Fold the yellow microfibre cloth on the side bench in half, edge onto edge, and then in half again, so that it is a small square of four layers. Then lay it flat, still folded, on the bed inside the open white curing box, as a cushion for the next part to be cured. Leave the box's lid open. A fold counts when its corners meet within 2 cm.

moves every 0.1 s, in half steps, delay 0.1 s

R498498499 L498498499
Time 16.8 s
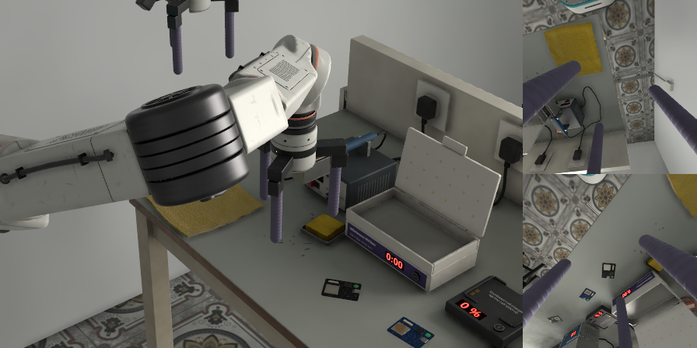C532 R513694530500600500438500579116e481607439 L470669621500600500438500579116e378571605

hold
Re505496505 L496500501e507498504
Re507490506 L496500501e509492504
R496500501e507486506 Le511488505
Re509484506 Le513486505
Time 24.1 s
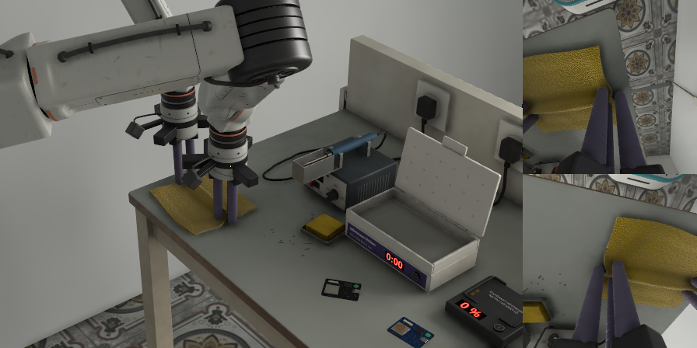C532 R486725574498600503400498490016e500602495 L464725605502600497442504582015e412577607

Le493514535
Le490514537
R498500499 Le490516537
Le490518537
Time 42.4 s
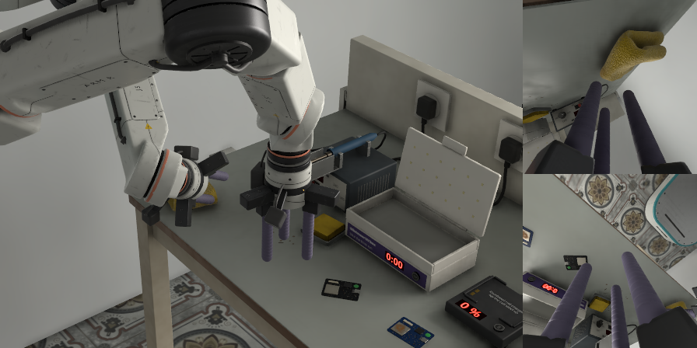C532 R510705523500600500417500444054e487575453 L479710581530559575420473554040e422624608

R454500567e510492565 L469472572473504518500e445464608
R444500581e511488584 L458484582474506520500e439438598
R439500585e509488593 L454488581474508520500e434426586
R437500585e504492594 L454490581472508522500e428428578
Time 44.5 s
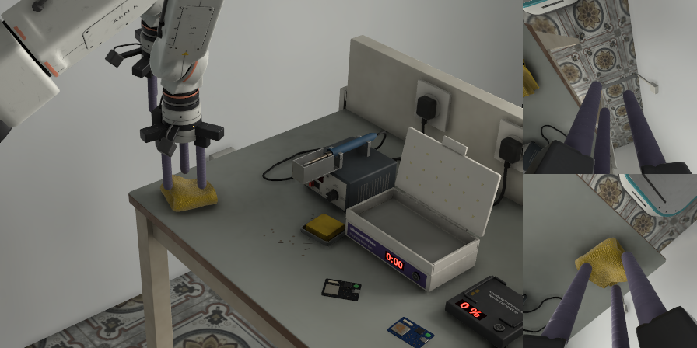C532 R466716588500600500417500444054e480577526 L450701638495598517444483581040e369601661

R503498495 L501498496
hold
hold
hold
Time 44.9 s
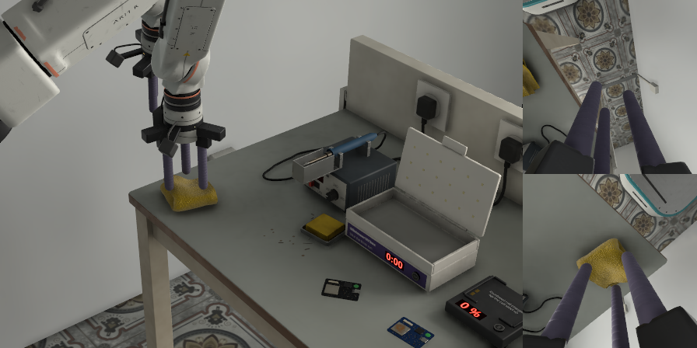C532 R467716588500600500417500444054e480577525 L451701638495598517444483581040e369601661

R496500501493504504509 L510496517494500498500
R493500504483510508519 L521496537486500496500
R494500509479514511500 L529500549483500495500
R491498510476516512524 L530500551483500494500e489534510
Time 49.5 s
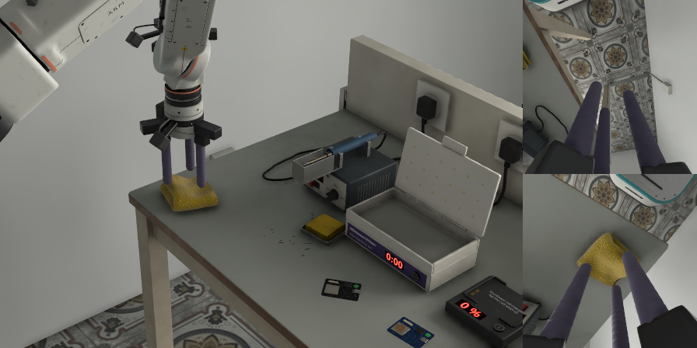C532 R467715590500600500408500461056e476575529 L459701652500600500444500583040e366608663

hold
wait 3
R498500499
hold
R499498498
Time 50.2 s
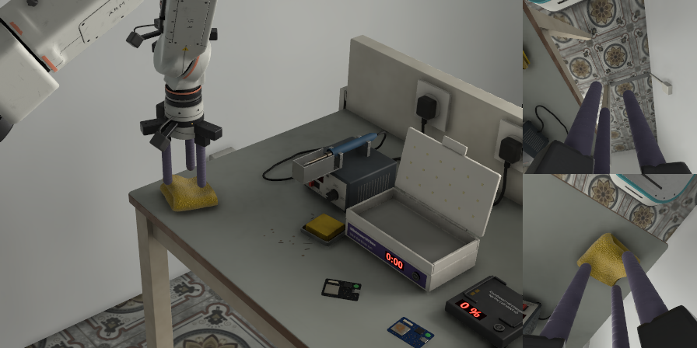C532 R467715590500600500408499461056e476575529 L459701652500600500444500583040e365608663

hold
hold
R499500498501500498500
R499506498
R501508498
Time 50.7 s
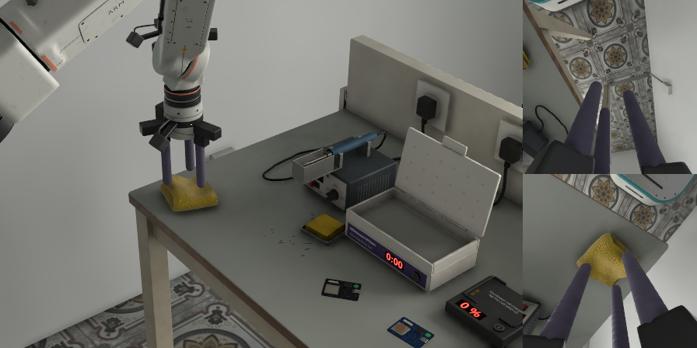C532 R466716590500600500408500461056e476575530 L459701652500600500444500583040e365608663

R501508496
R501508496
R499510498
R499510498
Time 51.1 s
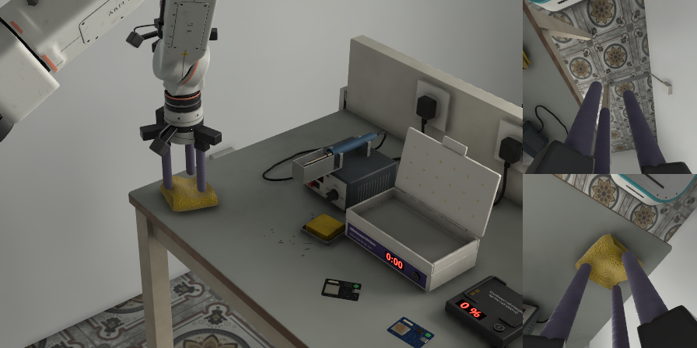C532 R467718590500600500408500461056e476576531 L459701652500600500444500583040e365608663

R499510498e510516501
R501510498
R501508498
R499508498
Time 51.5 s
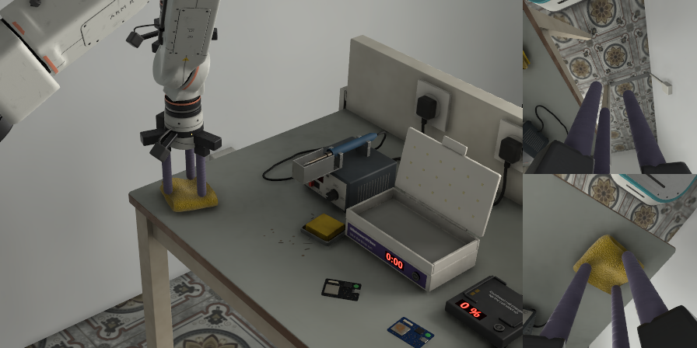C532 R467721590500600500408500461056e477578532 L459701652500600500444500583040e366608663

R499508498
R501510498
R501510498
R499510498
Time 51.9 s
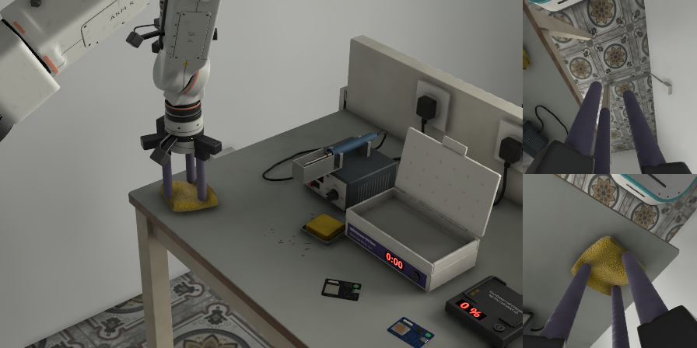C532 R467723590500600500408500461056e477580533 L459701652500600500444500583040e366608663

R499510498
R501498498500500500490
hold
R499502498
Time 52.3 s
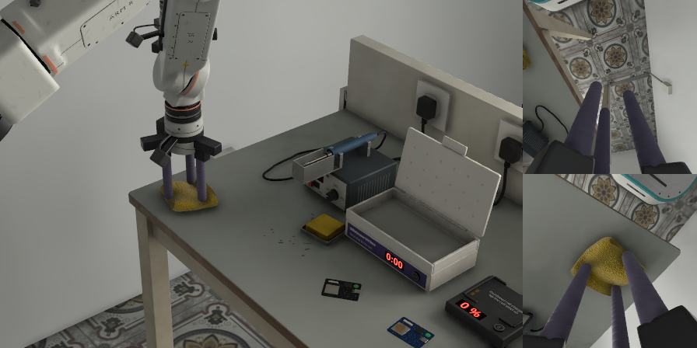C532 R467723590501600500408501461052e476580533 L459701652500600500444500583040e366608663

hold
hold
hold
R499500498500500500490
hold
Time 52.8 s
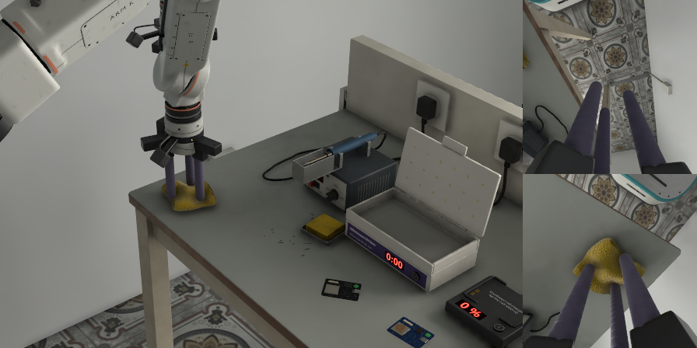C532 R467723590501600500408501461041e476580533 L459701652500600500444500583040e366608663

R499500496500498500490
hold
R499500498500500500490
R499502498500500500490
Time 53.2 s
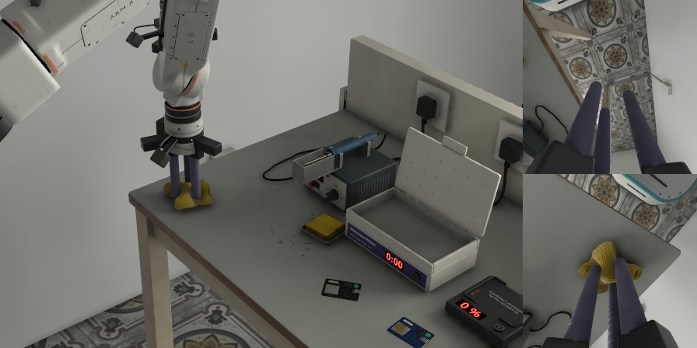C532 R467723590501600500408501461023e476579533 L459701652500600500444500583040e366608663

R499502498500500500490
R499502498500500500490
hold
R499502498501500502494
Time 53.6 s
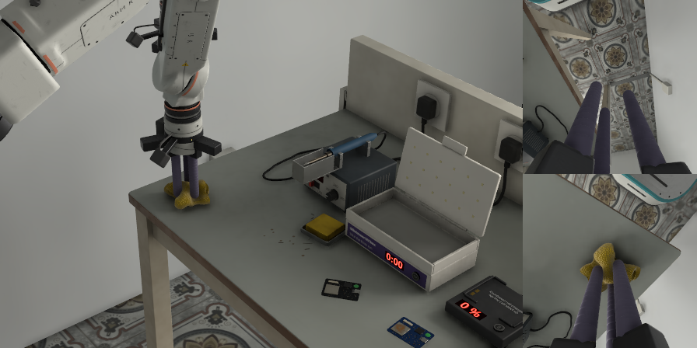C532 R467723590501600500408501461019e476579533 L459701652500600500444500583040e366608663

hold
R499502498500500500500
hold
R499490498
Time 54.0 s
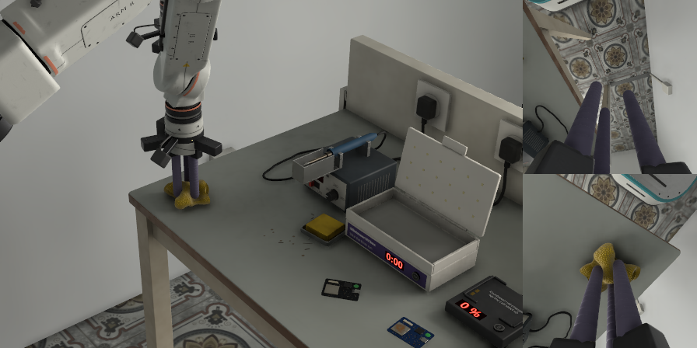C532 R467723590501600500408501461020e476579533 L459701652500600500444500583040e366608663

R499470498
R499448498
R499428498
R499440498
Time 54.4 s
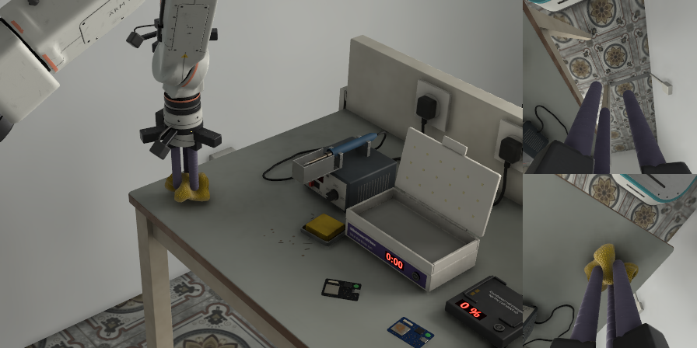C532 R467717590501600500408501461019e476575530 L459701652500600500444500583040e366608663

R499472498
hold
hold
R501498498
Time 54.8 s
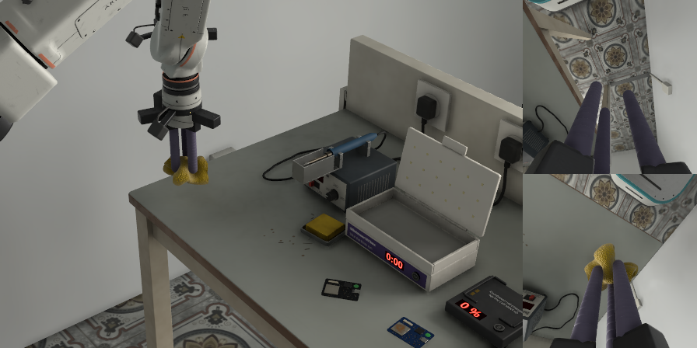C532 R466710590501600500408501461019e475571527 L459701652500600500444500583040e366608663

hold
hold
R501498496
hold
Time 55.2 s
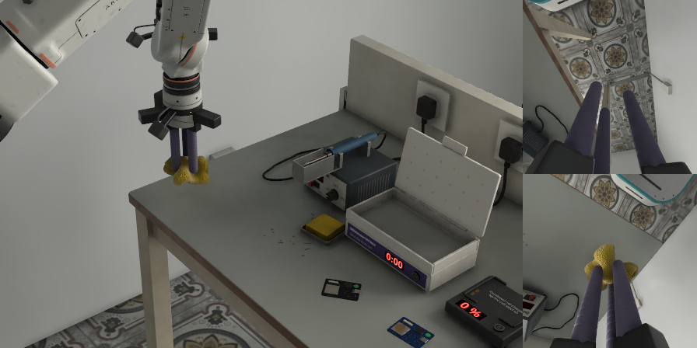C532 R467709590501600500408501461019e475570526 L459701652500600500444500583040e366608663

R501498498
hold
hold
R499506498500490500500e516518496
R501514498500480500500
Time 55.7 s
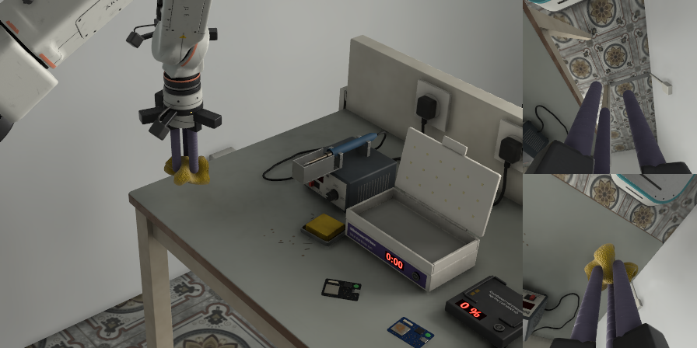C532 R467709590501600500409501460019e476571526 L459701652500600500444500583040e366608663

R503520497499472502500
R501522498502466501500
R501524498502464501500
R501522498500466500500
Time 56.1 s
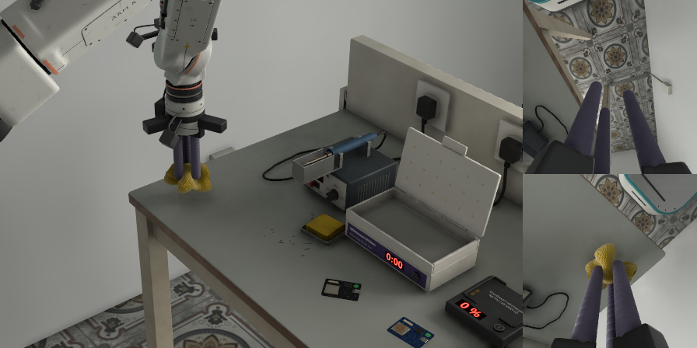C532 R467714590500600500420500440019e480577525 L459701652500600500444500583040e366608663

R501518496500474500500
R501512498502480501500
R501506498502488501500
hold
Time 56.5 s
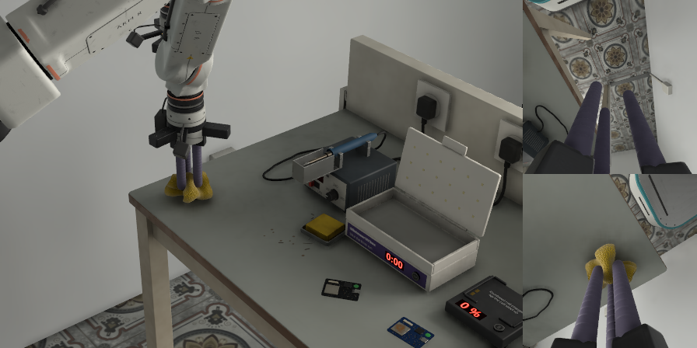C532 R468718590500600500432500426018e482581525 L459701652500600500444500583040e365608663

R499498498
hold
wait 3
R498500499
R498500499500498500500
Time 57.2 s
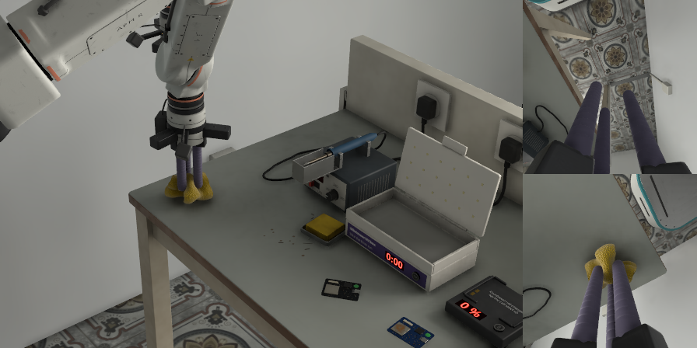C532 R468718589500600500433500426018e482581525 L459701652500600500444500583040e365608663

hold
hold
R499500498
R499504498
R501508498
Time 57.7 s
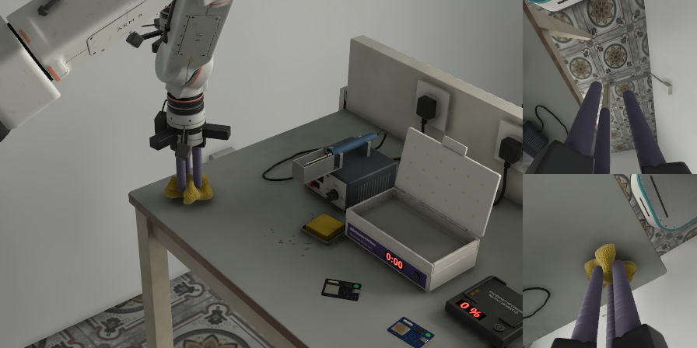C532 R467719590500600500433500426018e482581526 L459701652500600500444500583040e366608663

R501508496
R499508496
R499508498
R501508498
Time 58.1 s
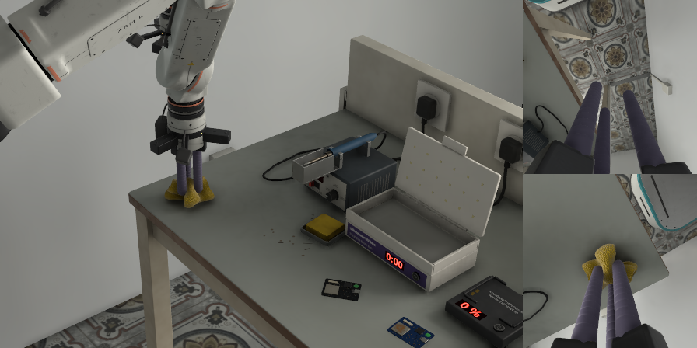C532 R468721589500600500433500426018e482583527 L459701652500600500444500583040e366608663

R501508498e505516503
R499508498e505516503
R499510498e505516505
R499512498e502516507
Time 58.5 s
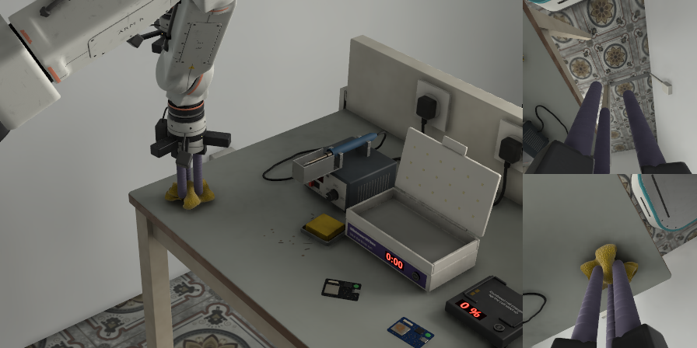C532 R468723590500600500433500426018e483584527 L459701652500600500444500583040e366608663

R501498498e502506501
hold
hold
R499502498
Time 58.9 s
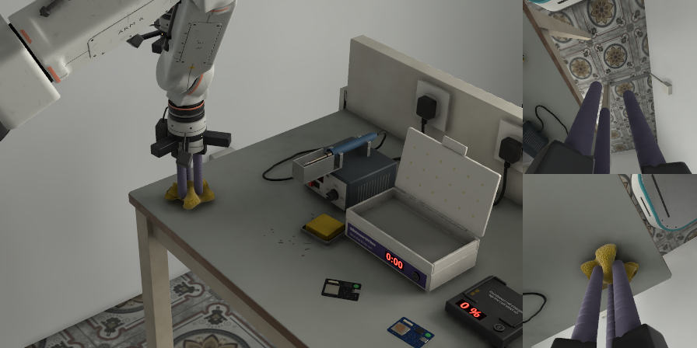C532 R468723590500600500433500426018e483584527 L459701652500600500444500583040e366608663

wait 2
R499500496500498500510
R499502496498500499508
R499504498498500499518
R499504498500500500500
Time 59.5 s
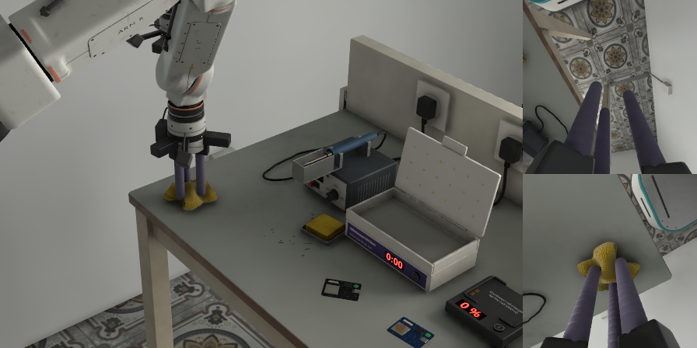C532 R468723590500600500433500426028e482584527 L459701652500600500444500583040e366608663

hold
hold
R501500496500500500510
hold
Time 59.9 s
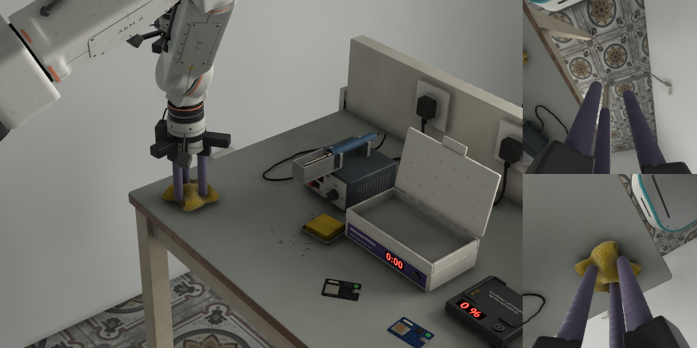C532 R468723590500600500433500426046e482584528 L459701652500600500444500583040e366608663

R499502498500500500510
hold
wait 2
R501498498
R501484498
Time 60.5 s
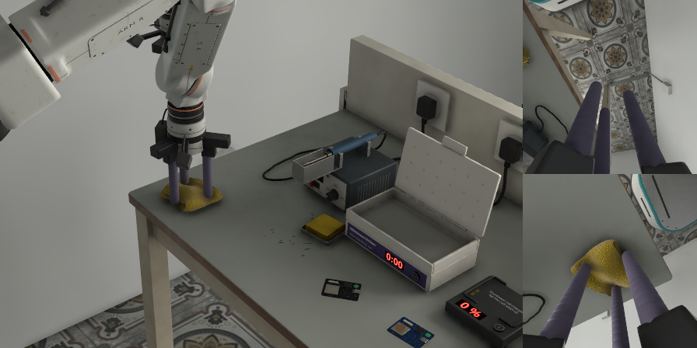C532 R467723589500600500433500426056e482584528 L459701652500600500444500583040e366608663

R501468498
R499456498
R499454498
R499470498
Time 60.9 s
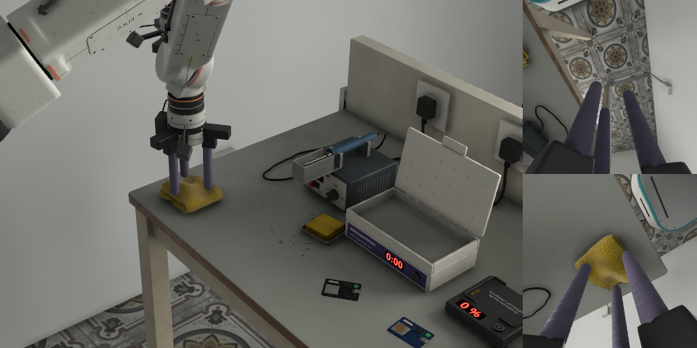C532 R468716589500600500433500426056e482578524 L459701652500600500444500583040e366608663

hold
hold
hold
hold
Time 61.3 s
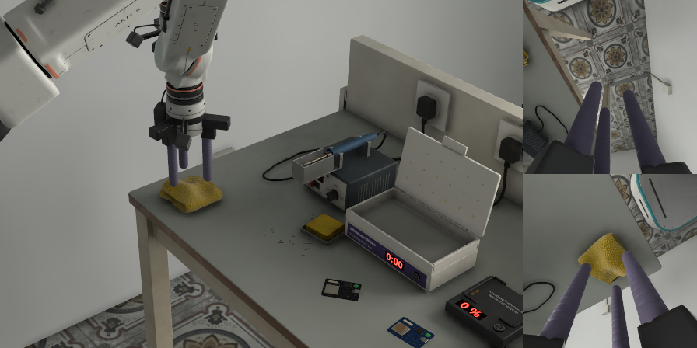C532 R468714589500600500433500426056e482578524 L459701652500600500444500583040e366608663

R496498522502504501493
R492498547504510501486e498524524
R489500559505512503500
R489502559505510503491
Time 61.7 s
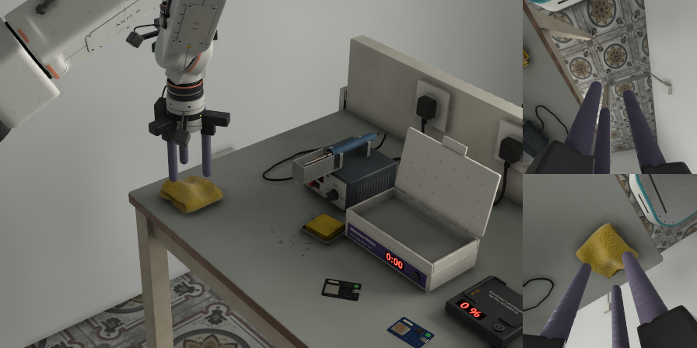C532 R467714596499600501430500429042e481581528 L459701652500600500444500583040e366608663

R493516544504508501500
R494530523
R498534508502502501500
R500532500
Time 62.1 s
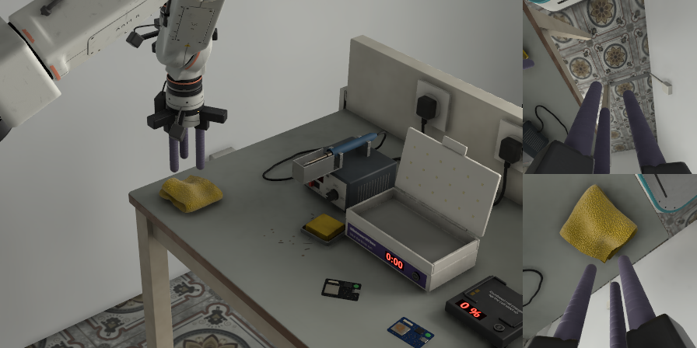C532 R465719605498600503426501432040e479587534 L459701652500600500444500583040e366608663

R501524496
R501516496502498501497
R499512498
R499512498
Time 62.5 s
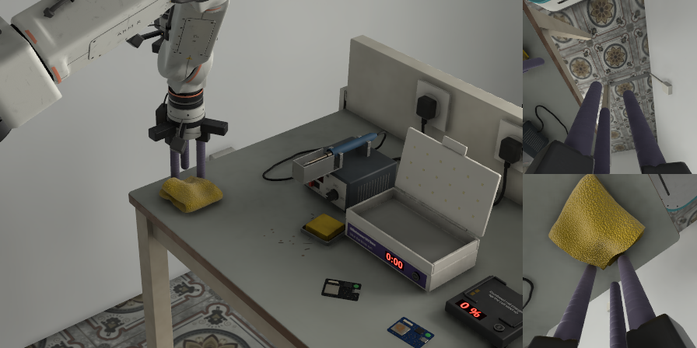C532 R466724605497600504427501432037e480590535 L459701652500600500444500583040e365608663

hold
R499500496501500498496
R501498496
R503498497502498501497
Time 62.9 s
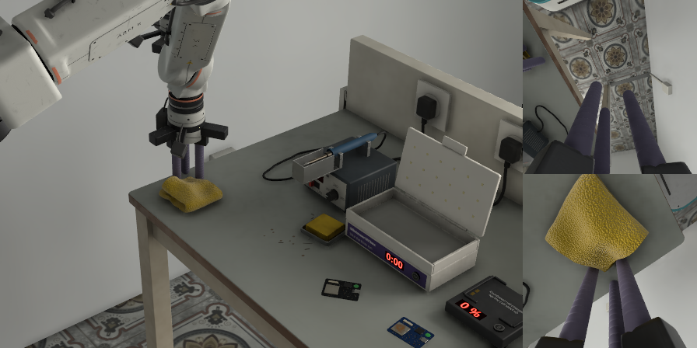C532 R465725605498600504427501432033e479590536 L459701652500600500444500583040e365608663

hold
R503500495502498501497
R503500495500496500500
R503498497500496500497
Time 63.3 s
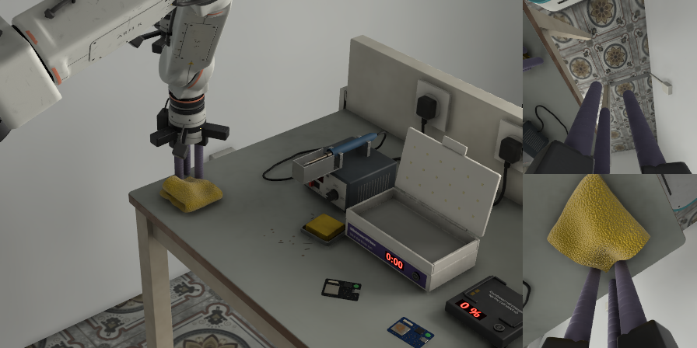C532 R466725604497600505428502431027e480590535 L459701652500600500444500583040e366608663

R503498497502498501500
R501498496502498501500
hold
R501498498
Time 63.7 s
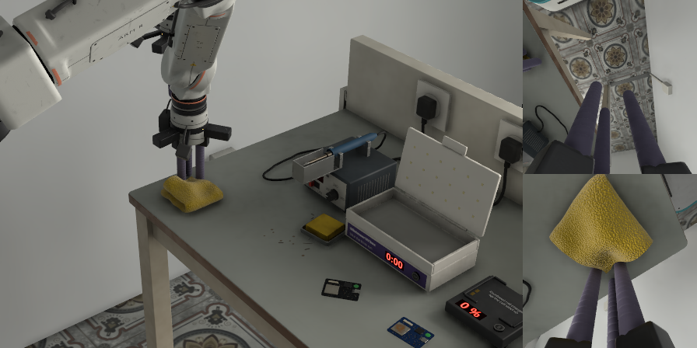C532 R467725604497600505429502429024e481590534 L459701652500600500444500583040e366608663

hold
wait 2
R499494498e510512494
R499490498500500500509e508506492
R501490498e503502497
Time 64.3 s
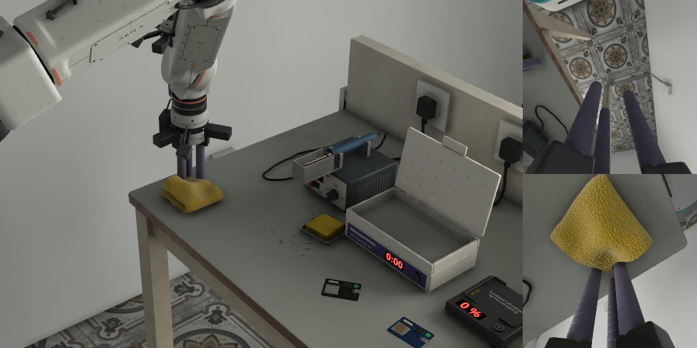C532 R467725604497600505429501429024e482590533 L459701652500600500444500583040e366608663

R501486498500498500514e503500497
R498472499
R499458496500500500506
R500454485
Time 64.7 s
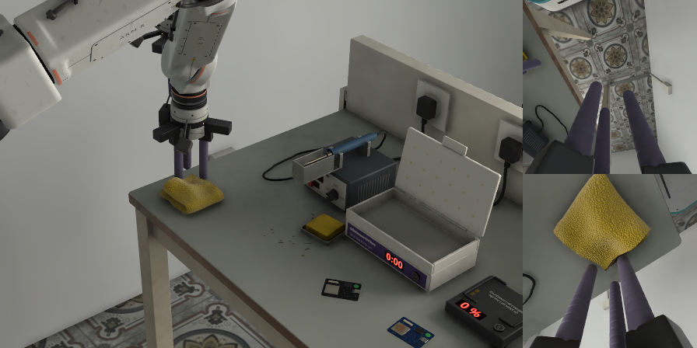C532 R467720604497600505430501429043e482587531 L459701652500600500444500583040e366608663

R500462475498498499507
R502480459496496499500
R504494445495494497505
R502500443493494496500
